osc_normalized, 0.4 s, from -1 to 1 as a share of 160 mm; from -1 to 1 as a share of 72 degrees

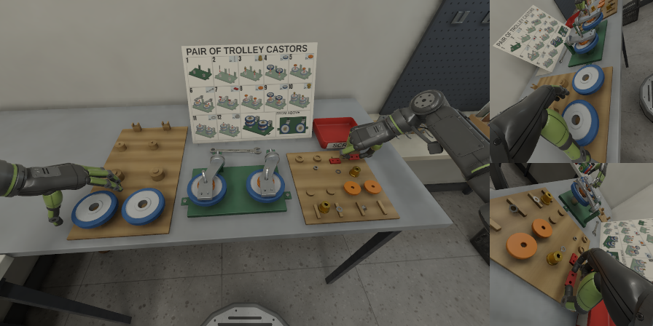R 552 -340 10, 19 2 -98, -8 100 1, 17, tips 17 25 107, 17 67 108, 6 45 62, -10 42 56, -22 42 51. L 355 364 60, 1 0 -100, -69 72 -1, 96, tips 15 19 119, 21 -113 120, 4 -114 121, -12 -114 117, -28 -111 97. Base. Head 0 48. Camera 101 0 489, 67 0 -75, 0 -100 0

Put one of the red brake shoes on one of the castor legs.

[-0.217, 0.342, 0.111, -0.014, 0.153, -0.001, 0.97, 0.000, 0.000, 0.000, 0.000, 0.000, 0.000, 0.000, 0.000, 0.000, 0.000, 0.000, 0.000, 0.000, 0.000, 0.000, 0.000, 0.000, 0.000, 0.000, 0.000, 0.000, -1.00, 0.000, 0.000, 0.000, 0.000, 0.000, 0.000, 0.000, 0.000, 0.000, 0.000, 0.000, 0.000, 0.000, 0.000, 0.000, 0.000, 0.000, 0.000, 0.000, 0.000]
